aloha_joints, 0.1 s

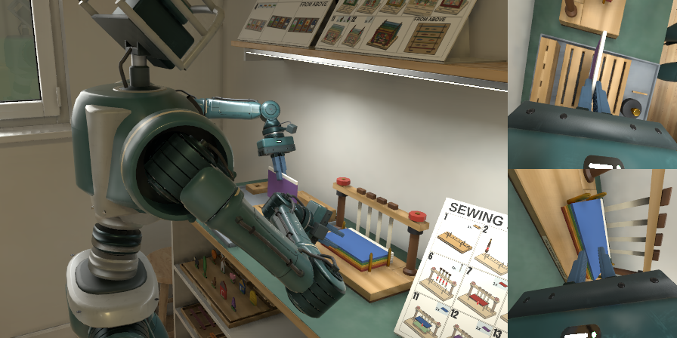R joints 44 19 -77 107 -8 -81 -15, 503 -3 84, 84 8 -54, 54 6 84, 22. L joints 76 62 -79 81 108 -78 -70, 506 329 147, 4 -43 -90, -100 -9 0, 5. Torso joints 447. Base. Camera -128 -950 615, 37 88 -30, 92 -38 2
[1.330, 1.088, -1.378, 1.418, 1.882, -1.365, -1.213, 0.05, 0.774, 0.336, -1.350, 1.870, -0.132, -1.412, -0.266, 0.20, 0.447, 0.000, 0.000, 0.000]

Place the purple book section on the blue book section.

[1.377, 1.062, -1.362, 1.411, 1.919, -1.439, -1.131, 0.00, 0.764, 0.391, -1.409, 1.935, -0.289, -1.334, -0.199, 0.20, 0.448, 0.000, 0.000, 0.000]
